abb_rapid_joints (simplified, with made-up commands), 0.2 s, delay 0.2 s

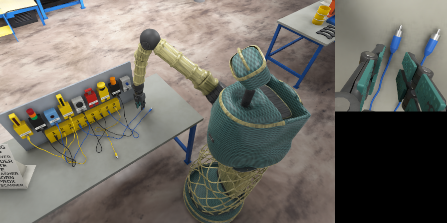R joints 134 26 -33 115 28 -16 69, 496 -615 63, 0 0 -100, -68 73 0, 30. Torso joints 704. Base. Camera 683 604 1433, -21 -61 -76, -95 32 1
MoveAbsJ [134.1,26.2,-32.9,115.0,28.3,-15.7,68.9], v10, fine, tool0;
g_MoveTo 29.7;
Set_torso [703.8];
Set_base [0.0,0.0,0.0];

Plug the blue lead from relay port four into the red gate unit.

MoveAbsJ [132.4,28.0,-31.6,114.4,28.4,-14.0,68.4], v100, fine, tool0;
Set_base [0.1,0.0,0.0];
